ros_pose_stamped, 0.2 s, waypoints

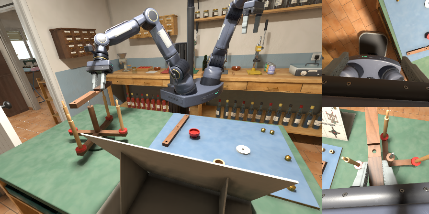R 65 -719 281, 41 -39 -82, -69 -72 -1, 27. L 377 -9 469, 0 0 -100, 0 -100 0, 110. Base. Camera 766 -880 459, -74 53 -42, 61 79 -7
right_pose: {position: {x: 0.0647, y: -0.7190, z: 0.2812}, orientation: {x: 0.886, y: -0.356, z: 0.278, w: 0.108}}
right_gripper: {position: 0.0274}
left_pose: {position: {x: 0.3772, y: -0.0085, z: 0.4690}, orientation: {x: -1.000, y: 0.000, z: 0.001, w: 0.000}}
left_gripper: {position: 0.1100}
base: {forward: 0.0000, left: 0.0000, turn_left: 0.000}

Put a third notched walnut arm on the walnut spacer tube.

right_pose: {position: {x: 0.0508, y: -0.7362, z: 0.2687}, orientation: {x: 0.885, y: -0.357, z: 0.278, w: 0.110}}
right_gripper: {position: 0.0000}
left_pose: {position: {x: 0.3773, y: -0.0089, z: 0.4689}, orientation: {x: -1.000, y: 0.000, z: 0.000, w: 0.000}}
base: {forward: -0.0003, left: -0.0007, turn_left: 0.001}
